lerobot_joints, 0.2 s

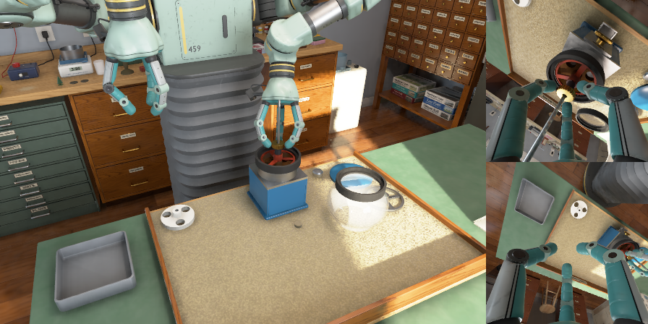R joints 111 40 -90 95 -119 128 98, 498 -223 1137, 0 0 -100, -5 100 0, 36, tips 0 -26 147, 22 13 147, -22 13 147. L joints 110 29 -121 133 -141 68 -111, 451 67 970, 42 -22 -88, -78 41 -47, 38, tips 0 27 146, 24 -14 147, -23 -13 146. Torso joints 380. Base. Camera 1120 -246 1393, -80 26 -55, 33 94 -3
{"right_j1.pos": 110.5, "right_j2.pos": 40.5, "right_j3.pos": -89.6, "right_j4.pos": 94.8, "right_j5.pos": -118.7, "right_j6.pos": 127.8, "right_j7.pos": 97.6, "right_grip.pos": 25, "right_thumb_x.pos": 0.0, "right_thumb_y.pos": -26.2, "right_thumb_z.pos": 146.7, "right_index_x.pos": 22.3, "right_index_y.pos": 12.7, "right_index_z.pos": 146.6, "right_middle_x.pos": -22.3, "right_middle_y.pos": 12.8, "right_middle_z.pos": 146.6, "left_j1.pos": 110.4, "left_j2.pos": 28.6, "left_j3.pos": -120.7, "left_j4.pos": 132.7, "left_j5.pos": -141.0, "left_j6.pos": 67.8, "left_j7.pos": -111.0, "left_grip.pos": 27, "left_thumb_x.pos": 0.0, "left_thumb_y.pos": 26.5, "left_thumb_z.pos": 146.5, "left_index_x.pos": 23.7, "left_index_y.pos": -14.0, "left_index_z.pos": 146.6, "left_middle_x.pos": -23.1, "left_middle_y.pos": -13.2, "left_middle_z.pos": 146.1, "t1.pos": 379.8, "forward.pos": 0.0, "left.pos": 0.0, "turn_left.pos": 0.0}

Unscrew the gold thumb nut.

{"right_j1.pos": 110.5, "right_j2.pos": 40.5, "right_j3.pos": -89.6, "right_j4.pos": 94.8, "right_j5.pos": -118.7, "right_j6.pos": 127.8, "right_j7.pos": 97.6, "right_grip.pos": 25, "right_thumb_x.pos": 0.0, "right_thumb_y.pos": -26.2, "right_thumb_z.pos": 146.7, "right_index_x.pos": 22.7, "right_index_y.pos": 12.8, "right_index_z.pos": 146.7, "right_middle_x.pos": -22.6, "right_middle_y.pos": 12.9, "right_middle_z.pos": 146.7, "left_j1.pos": 110.4, "left_j2.pos": 28.6, "left_j3.pos": -120.6, "left_j4.pos": 132.8, "left_j5.pos": -141.1, "left_j6.pos": 68.2, "left_j7.pos": -110.5, "left_grip.pos": 15, "left_thumb_x.pos": 0.0, "left_thumb_y.pos": 14.5, "left_thumb_z.pos": 146.4, "left_index_x.pos": 13.7, "left_index_y.pos": -8.0, "left_index_z.pos": 146.6, "left_middle_x.pos": -14.1, "left_middle_y.pos": -8.2, "left_middle_z.pos": 146.1, "t1.pos": 379.8, "forward.pos": 0.2, "left.pos": -0.1, "turn_left.pos": 0.0}
